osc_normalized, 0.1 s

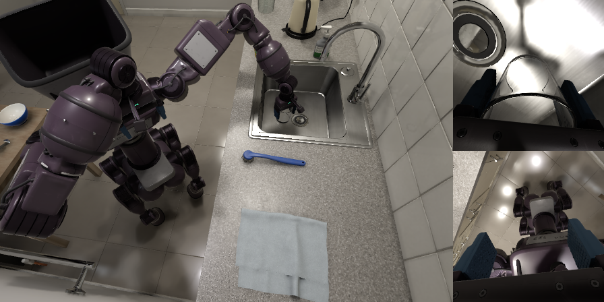R 456 52 1264, 0 0 -100, 0 -100 0, 94. L 414 693 804, 9 -2 -100, -25 -97 0, 78. Camera 937 12 1749, -46 28 -84, 59 81 -6

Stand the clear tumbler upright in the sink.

[0.000, 0.000, 0.000, 0.000, 0.000, 0.000, -1.00, 0.000, 0.001, -0.016, 0.000, 0.000, 0.000, -0.45]
